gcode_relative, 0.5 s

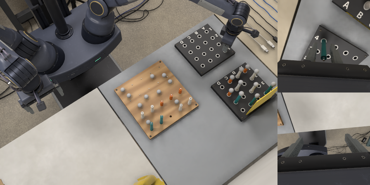R 385 -224 1060, 0 0 -100, 0 -100 0, 110. L 512 560 861, 0 0 -100, 43 -90 0, 32. Base. Camera 939 -141 2063, -36 19 -92, 56 83 -5

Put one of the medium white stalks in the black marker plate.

T2 G91 G1 X12.3 Y-33.0 Z84.7
